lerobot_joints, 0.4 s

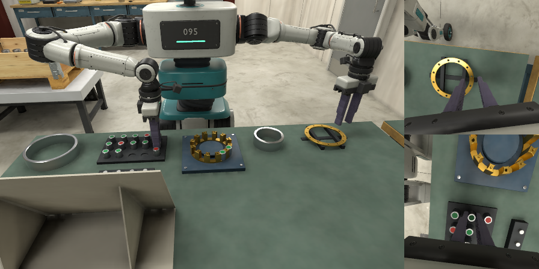R joints 96 38 -107 127 -95 76 -3, 331 -128 891, 0 0 -100, 100 3 0, 21. L joints 122 110 -116 110 82 -98 19, 277 546 928, 0 0 -100, -28 96 0, 34. Torso joints 379. Base. Camera 1078 24 1405, -84 1 -55, 2 100 -2
{"right_j1.pos": 95.6, "right_j2.pos": 38.2, "right_j3.pos": -107.4, "right_j4.pos": 127.1, "right_j5.pos": -94.9, "right_j6.pos": 76.4, "right_j7.pos": -3.0, "right_grip.pos": 16, "left_j1.pos": 122.4, "left_j2.pos": 110.2, "left_j3.pos": -116.2, "left_j4.pos": 110.5, "left_j5.pos": 81.7, "left_j6.pos": -97.8, "left_j7.pos": 18.6, "left_grip.pos": 27, "t1.pos": 379.5, "forward.pos": 0.0, "left.pos": 0.0, "turn_left.pos": 0.0}

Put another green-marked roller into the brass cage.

{"right_j1.pos": 98.5, "right_j2.pos": 38.6, "right_j3.pos": -104.4, "right_j4.pos": 127.7, "right_j5.pos": -90.3, "right_j6.pos": 78.9, "right_j7.pos": -3.5, "right_grip.pos": 0, "left_j1.pos": 122.4, "left_j2.pos": 110.3, "left_j3.pos": -116.2, "left_j4.pos": 110.5, "left_j5.pos": 81.7, "left_j6.pos": -97.8, "left_j7.pos": 18.5, "left_grip.pos": 27, "t1.pos": 379.6, "forward.pos": -0.1, "left.pos": 0.0, "turn_left.pos": 0.0}
